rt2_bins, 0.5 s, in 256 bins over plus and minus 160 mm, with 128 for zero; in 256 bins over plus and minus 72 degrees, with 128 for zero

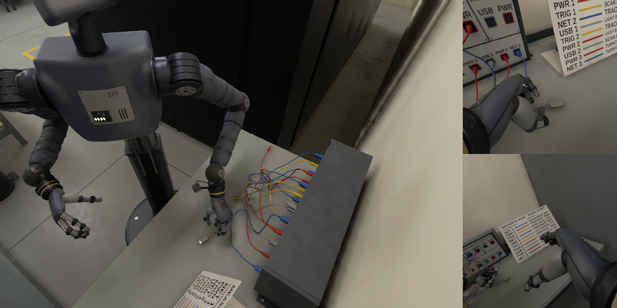R 315 -116 242, 22 86 -46, 97 -14 20, 96, tips 15 -12 123, 21 106 124, 4 106 125, -13 107 122, -28 104 102. L 357 248 45, 25 -43 -87, -86 -51 0, 14, tips 17 -26 106, 17 -68 108, 6 -43 74, -10 -40 66, -22 -39 59. Base. Camera 749 209 979, -62 16 -77, 22 98 3

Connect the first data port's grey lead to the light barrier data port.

0 128 128 128 128 128 128 0 128 128 128 128 128 128 128 128 128 128 128 128 128 128 128 132 122 122 128 128 122 217 128 128 128 128 128 128 128 128 128 128 128 128 128 128 128 128 128 128
